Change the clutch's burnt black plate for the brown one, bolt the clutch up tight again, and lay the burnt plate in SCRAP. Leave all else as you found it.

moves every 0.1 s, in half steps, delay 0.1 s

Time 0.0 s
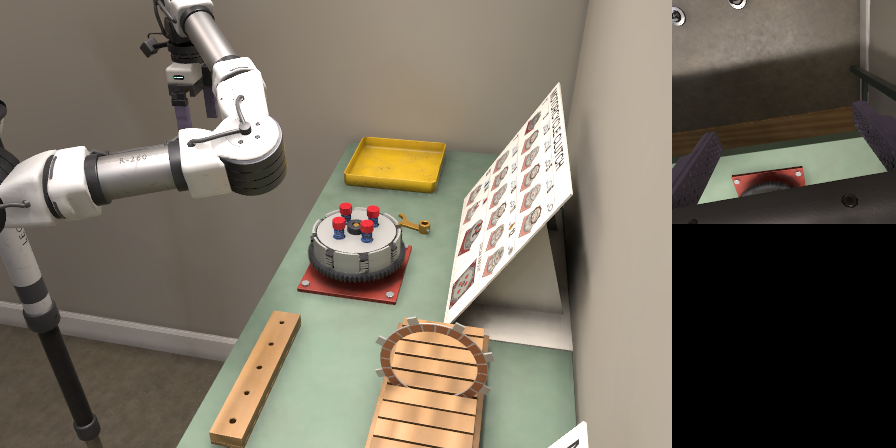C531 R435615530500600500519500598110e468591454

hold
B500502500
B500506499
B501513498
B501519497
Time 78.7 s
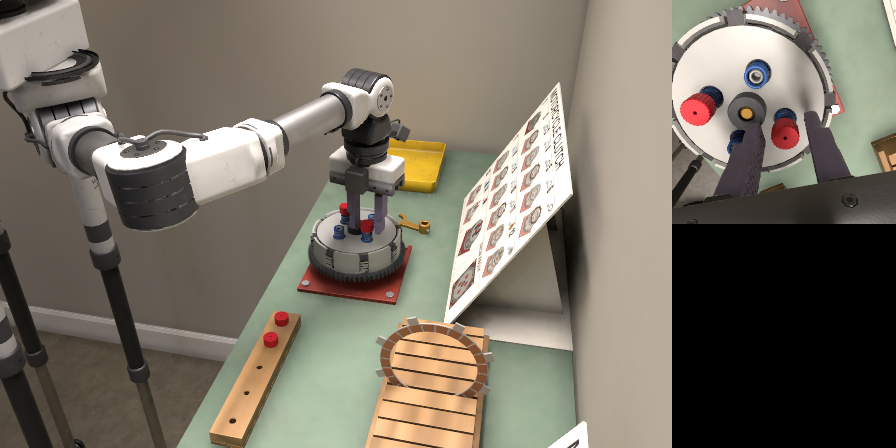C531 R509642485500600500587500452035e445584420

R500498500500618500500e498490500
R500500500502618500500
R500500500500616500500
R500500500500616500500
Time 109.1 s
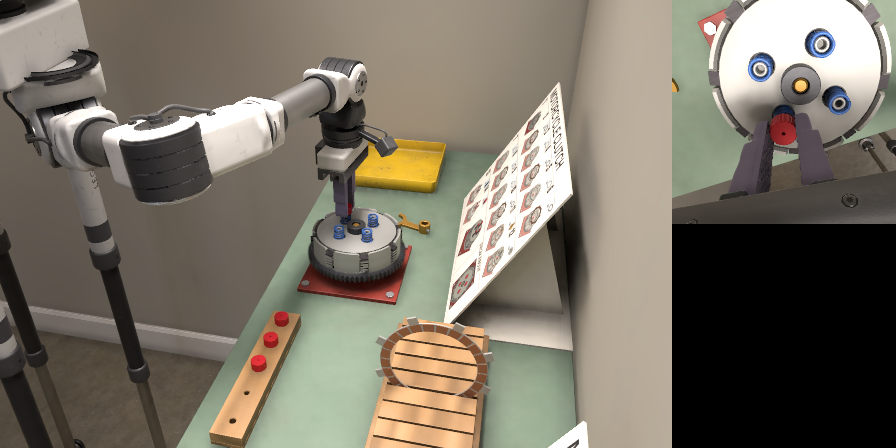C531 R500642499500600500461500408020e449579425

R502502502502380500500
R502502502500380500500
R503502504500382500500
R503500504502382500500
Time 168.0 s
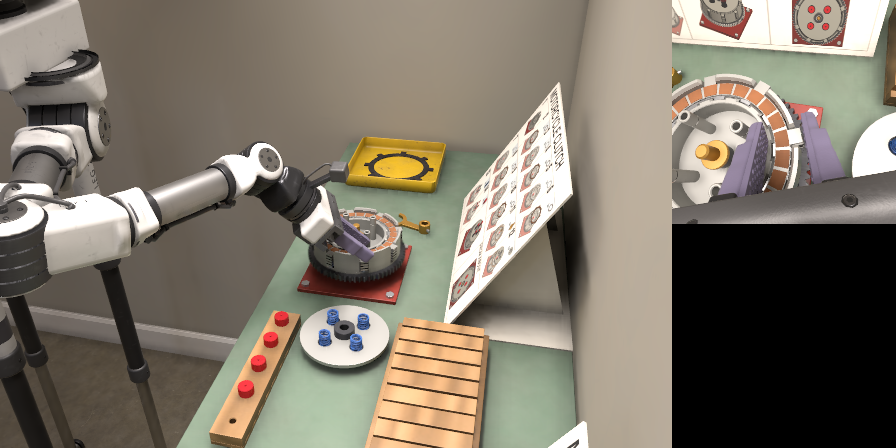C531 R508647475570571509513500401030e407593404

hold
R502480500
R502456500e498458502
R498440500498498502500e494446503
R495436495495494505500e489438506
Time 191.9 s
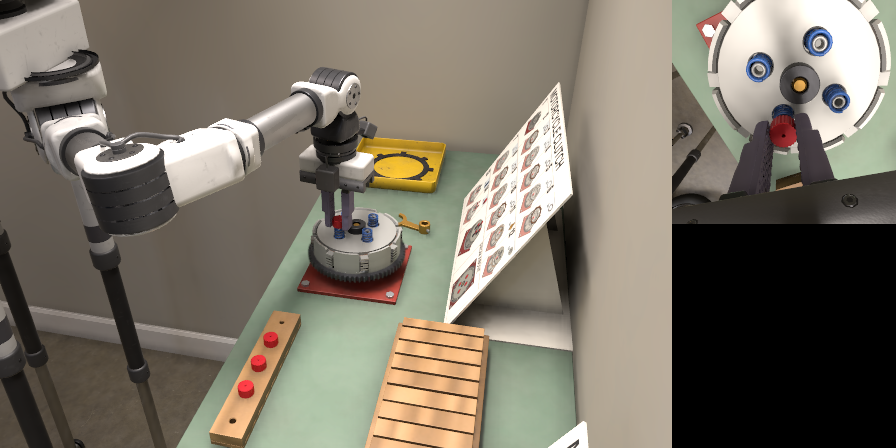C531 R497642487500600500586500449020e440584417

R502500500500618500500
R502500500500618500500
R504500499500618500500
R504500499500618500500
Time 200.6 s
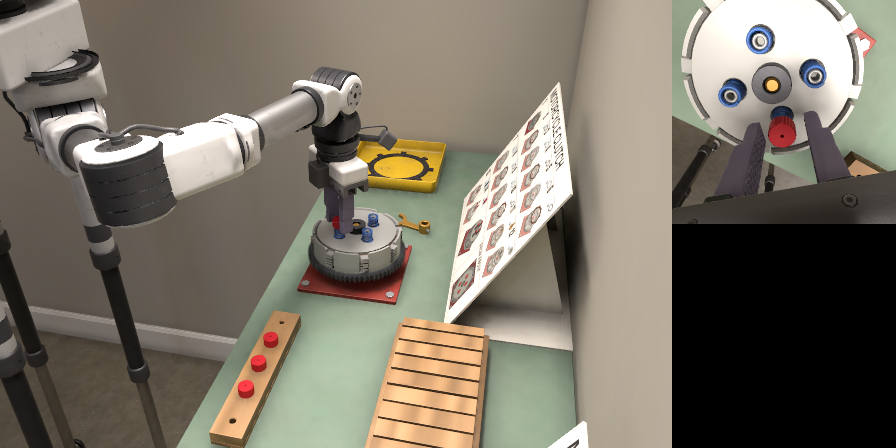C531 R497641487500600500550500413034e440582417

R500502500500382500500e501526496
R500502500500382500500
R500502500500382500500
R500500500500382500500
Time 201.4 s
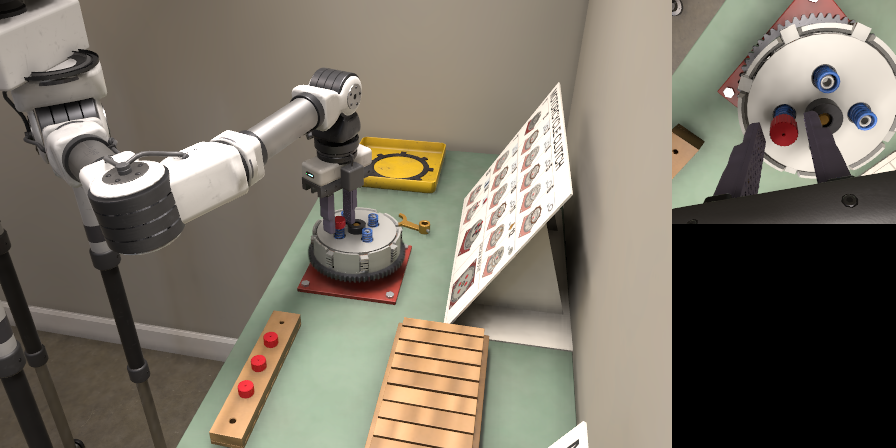C531 R497642487500600500566500575034e440590417

R500500500500382500500e502520500
R500500500500382500500
R500500500500388500466
R500500500500418500500
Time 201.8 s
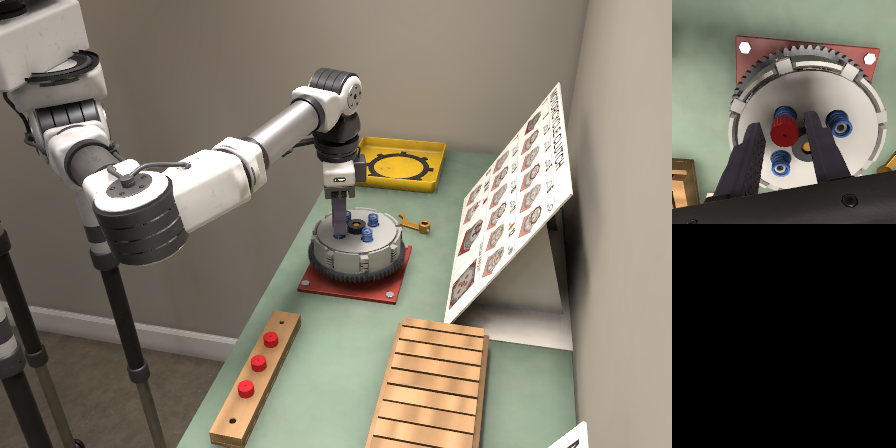C531 R497642487500600501483499599034e441593417

R498502500500452500500
R498500500500480500500
R500500500
hold
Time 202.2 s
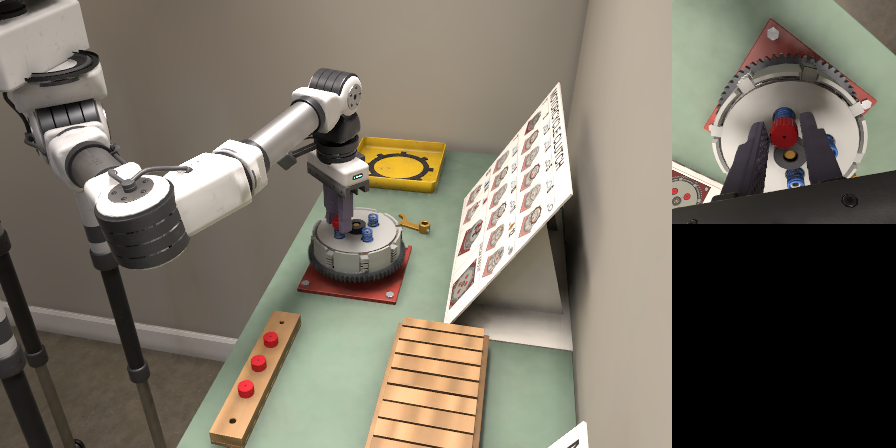C531 R497642488500600501444499583022e441594417

hold
hold
hold
R500500500500548500500
R502500498500598500500
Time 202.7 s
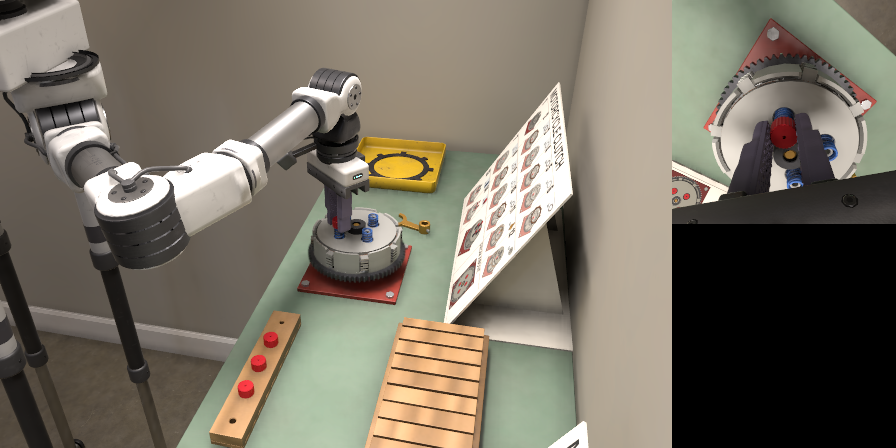C531 R497642488500600501448499585021e441594417

R502498498500616500500
R502498498498618500500e500490500
R502498498500618500500
R502498498500618500500
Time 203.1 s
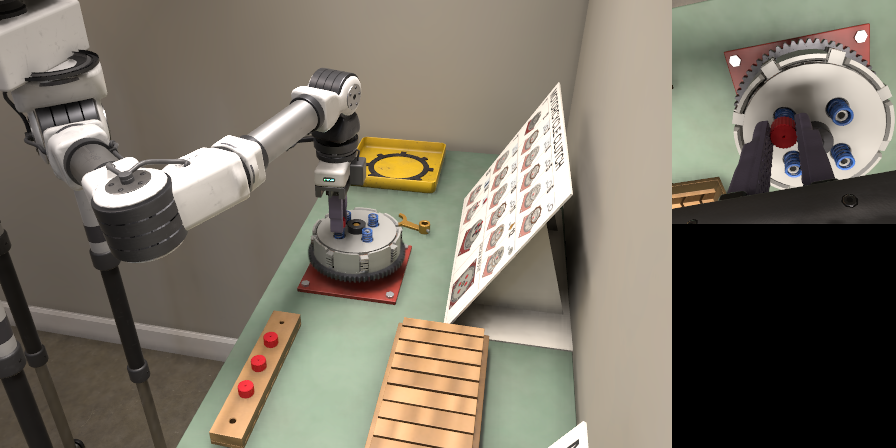C531 R497642488500600501532499595021e441592417

R502498498500618500500
R502498498500618500500
R502498498500618500500
R504498497500620500500
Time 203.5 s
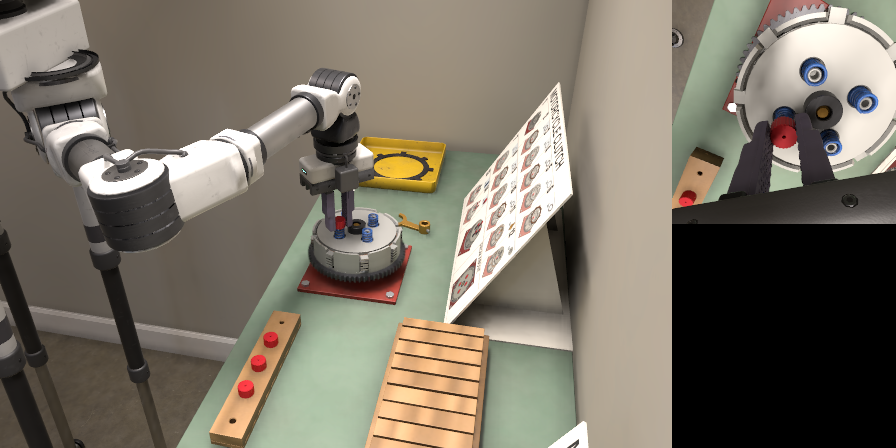C531 R497642487501600500594499535021e440589417

R504498497500620500500
R502498498500618500500e501484504
R502498498500618500500
R502498498500618500500
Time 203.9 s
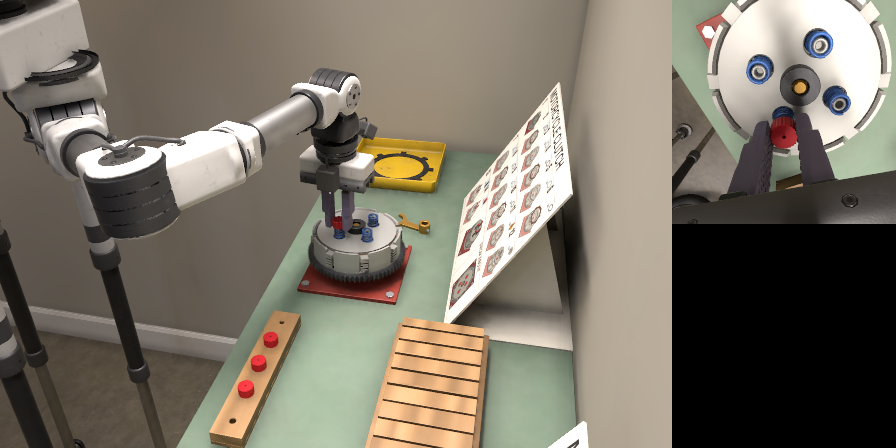C531 R497642487500600500586499449021e440585417

R502498498500618500500
R502496498500618500500
R502496498500618500500e498482502
R502496498500620500500
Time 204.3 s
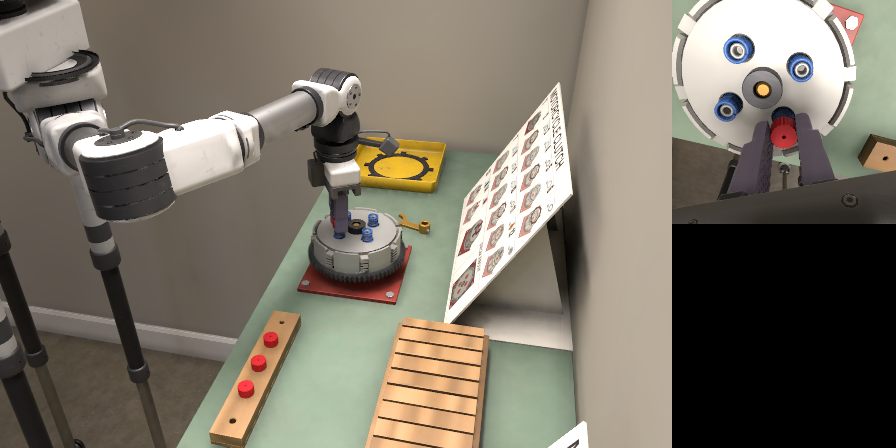C531 R497642487500600499514499401021e439580418

R502496498500620500500
R502496498500618500500
R502496498500618500500
R502496498500618500500
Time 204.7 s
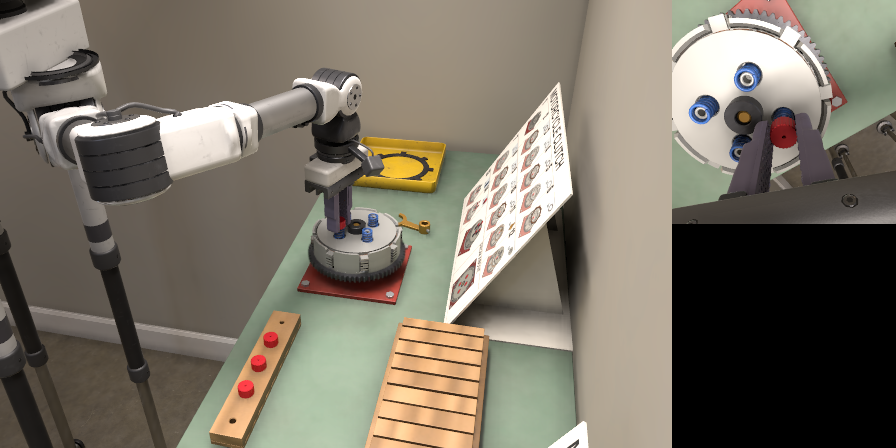C531 R497642487500600500432499427021e439575419

R504496497500618500500
R504496497500612500514
R504496497500582500500e497482505
R504496497500548500500
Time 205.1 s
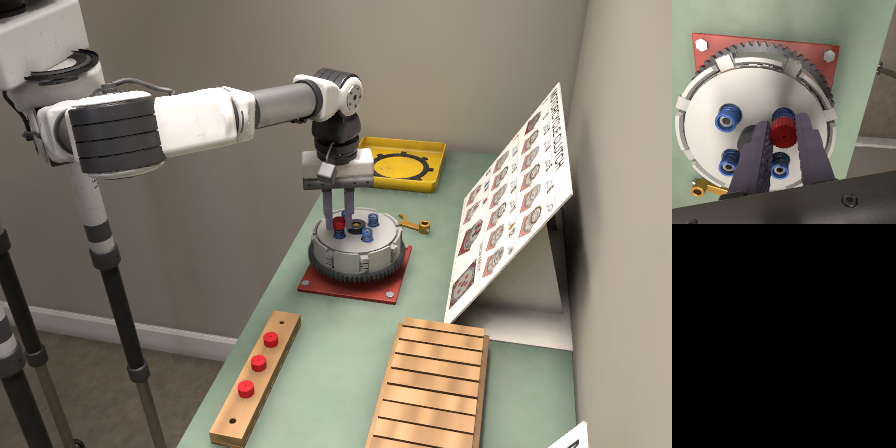C531 R497642487499600500400499495021e438568420

R500498500500522500500
R498502502500498500500
R498502502500450500500
R500500500500406500500
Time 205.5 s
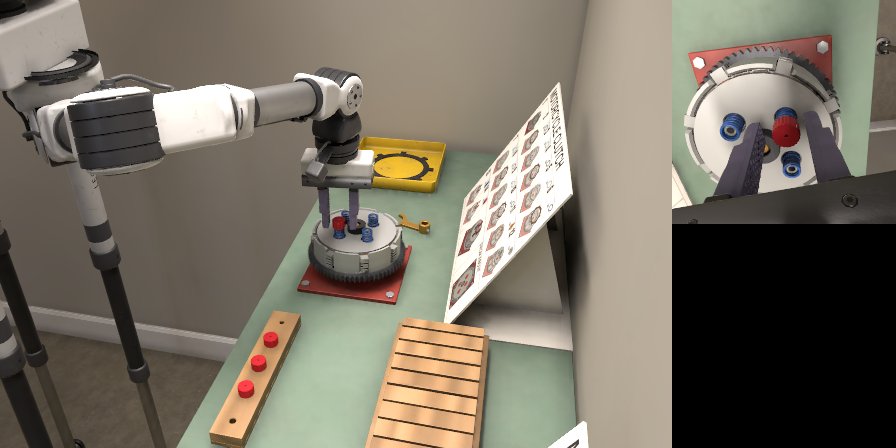C531 R497642487500600500400500510035e438567421

R500500498500386500500
R500500500500382500500
R500500500500382500500e503532491
R500500500500382500500
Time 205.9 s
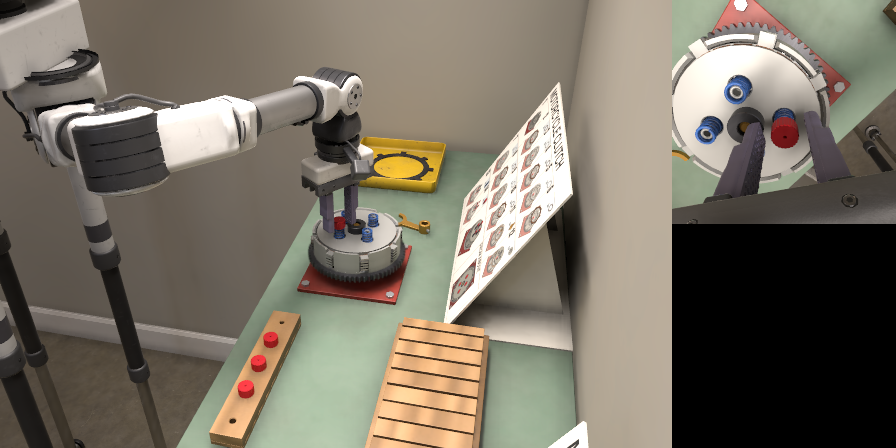C531 R497642487500600500427500432035e439573419

R500500500500382500500
R500500500500382500500
R500502500500382500500
R500500500500382500500
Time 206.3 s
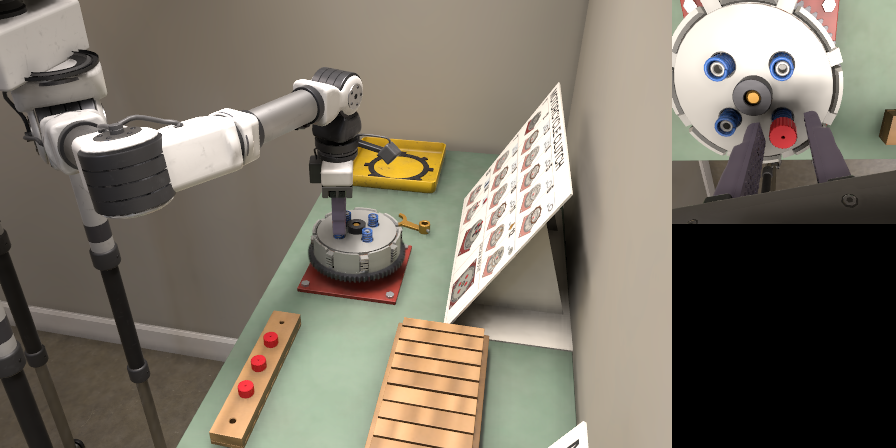C531 R497642487500600500507500400035e439579418

R500500500500382500500
R500500500500382500500e504526497
R500500500500382500500
R500500500500384500500
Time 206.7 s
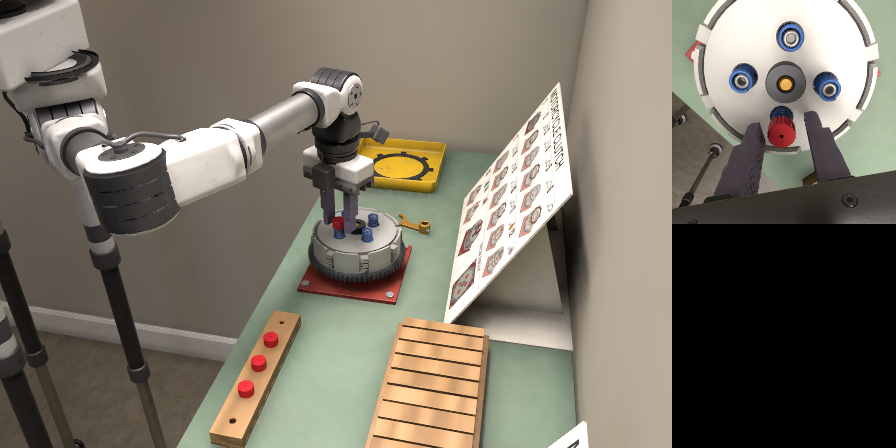C531 R497642487500600500582500443035e440584417

R500500502500384500500
R500500502500382500500
R498500500500382500500
R498498500500382500500
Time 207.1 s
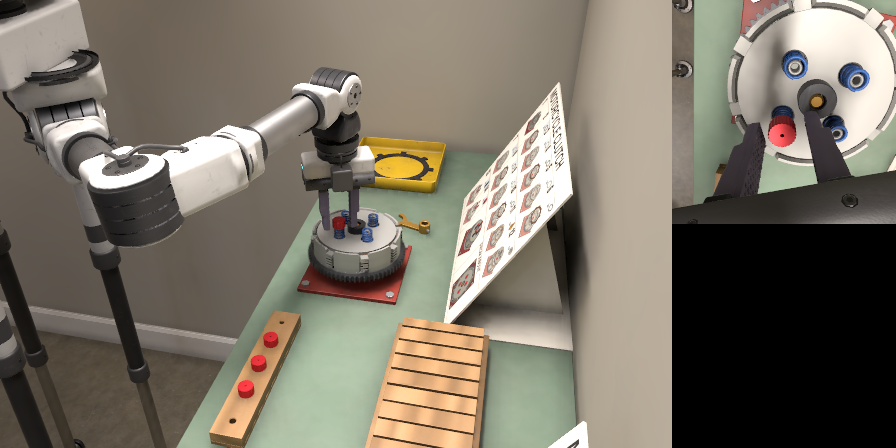C531 R497642487501600500596500528035e440587417

R500498500500382500500
R502500500500382500500e504522501
R500500500500382500500
R500500500500382500500
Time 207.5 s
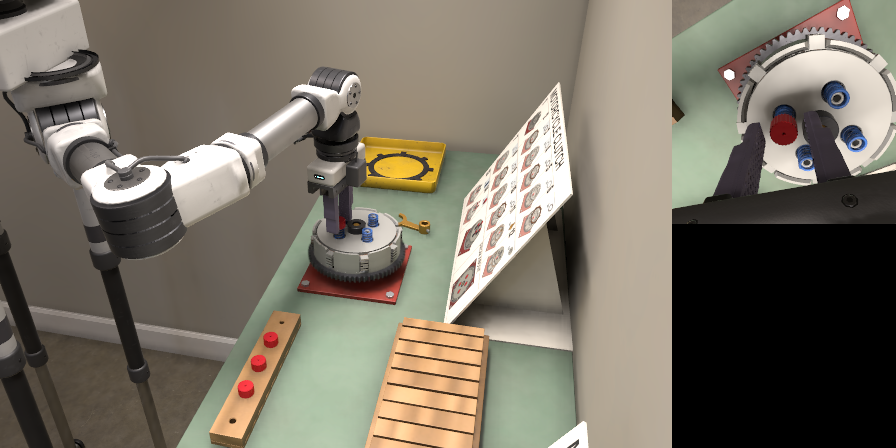C531 R497642487501600500538499593035e441591417

R500500500500382500500
R500500500500388500466
R500500500498418500500
R500500500498452500500
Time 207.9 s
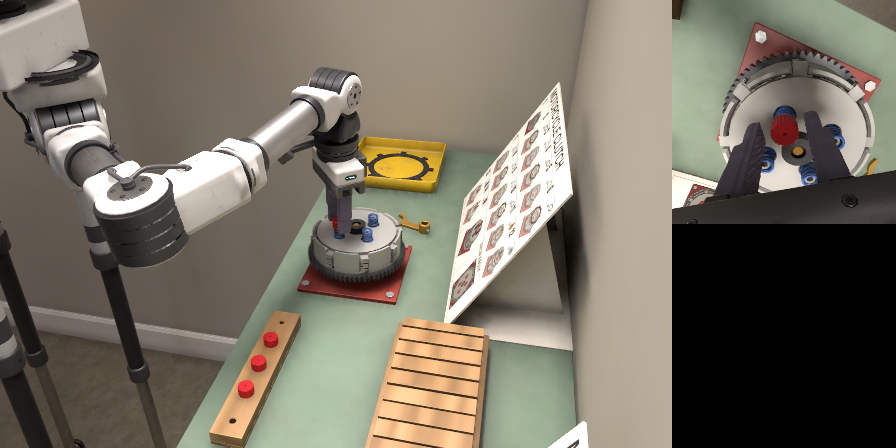C531 R497641487500600501456499590033e441594417

R500500500500480500500
hold
R502500498500500500500
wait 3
R502502498500550500500
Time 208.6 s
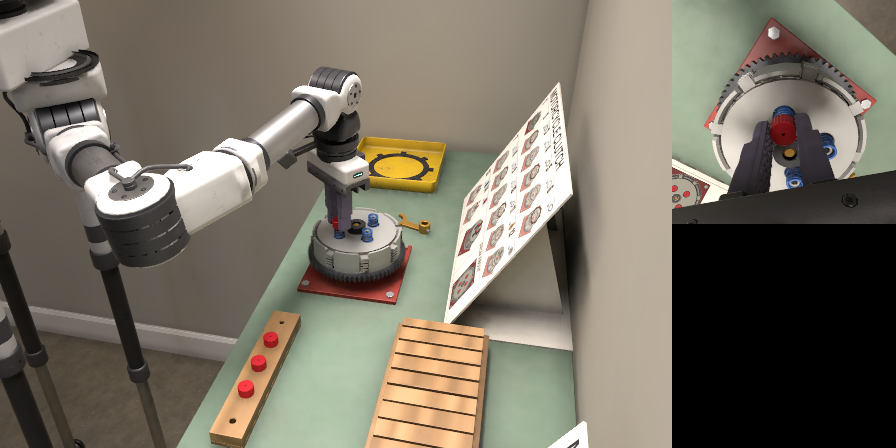C531 R497641488500600500444500583020e441594417

R502502498500600500500
R502502498500618500500e498496498
R502502498500620500500
R500502500500620500500
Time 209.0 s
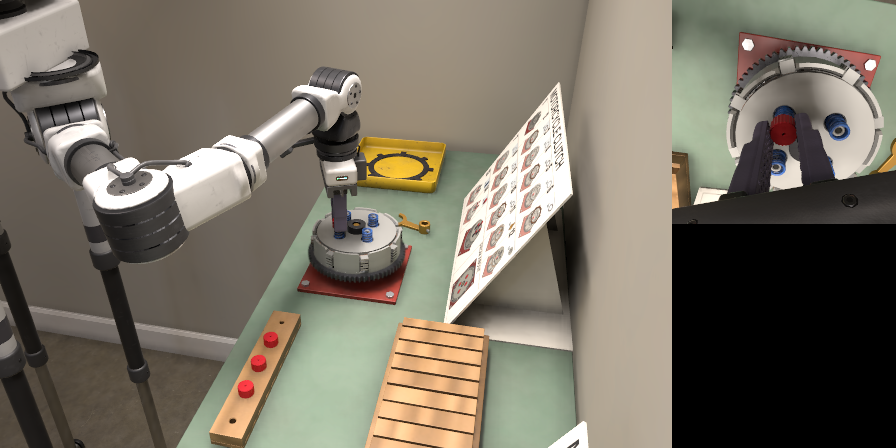C531 R497641488500600500498500600020e441593417

R500502500500620500500
R500502500500620500500
R500502498500618500500
R500502498500618500500
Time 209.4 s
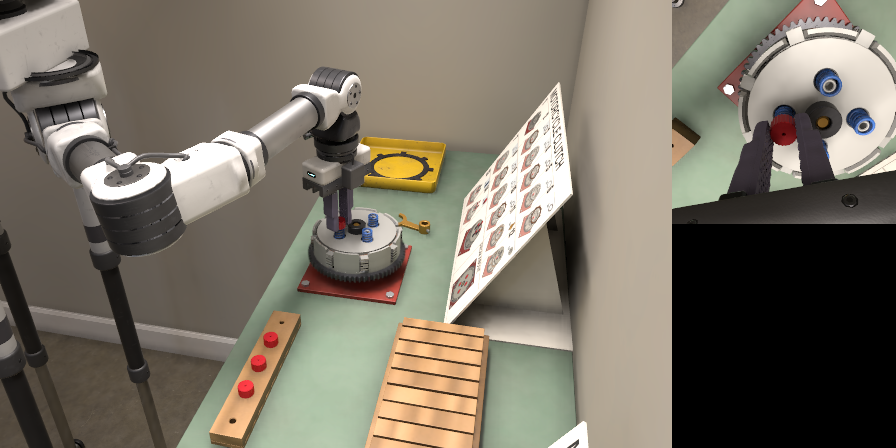C531 R497641487500600500577500563020e441590417

R500502500500618500500
R500502500500618500500e500490502
R500502500500618500500
R500502500500618500500
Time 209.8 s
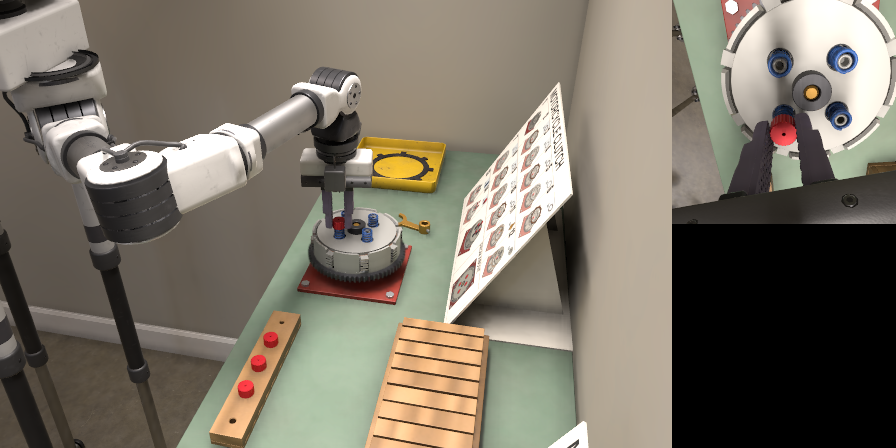C531 R497642487500600500598500480020e440586417

R500502500500620500500
R500502500500620500500
R502502500500618500500
R502502500500618500500
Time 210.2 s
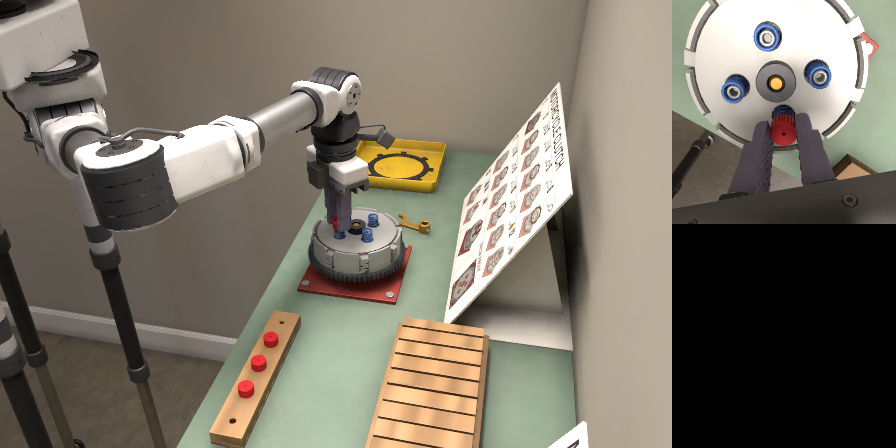C531 R497642487500600500546500411020e440582417

R502502498500620500500e499482504
R504502497500620500500
R502500498500620500500
R500500500498620500500
